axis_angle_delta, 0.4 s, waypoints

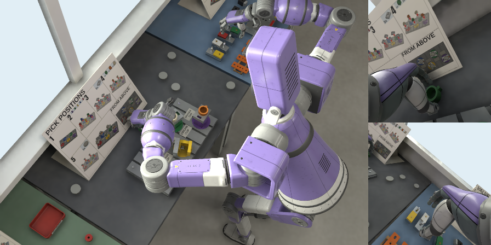R 439 -391 183, 0 0 -100, 98 18 0, 63, tips 15 8 125, 23 86 125, 6 86 126, -10 40 66. L 570 121 30, 0 0 -100, -98 -20 0, 53, tips 15 -13 124, 24 -81 126, 7 -80 125, -10 -40 66. Base. Camera 32 742 1623, 22 -40 -89, -85 -52 2

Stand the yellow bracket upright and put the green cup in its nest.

right position: 0.0 0.0 0.0; gripper: 6.3; thumb: 0.0 0.0 0.0; index: 0.0 0.0 0.0; middle: 0.0 0.1 0.0; ring: 0.0 0.0 0.0
left position: 0.0 0.0 -0.1; rotation: -0.13 -0.99 -0.01 0.1; gripper: 4.3; thumb: 0.0 -0.5 0.0; index: 0.0 0.5 0.0; middle: 0.0 0.5 0.0; ring: 0.0 0.0 0.0
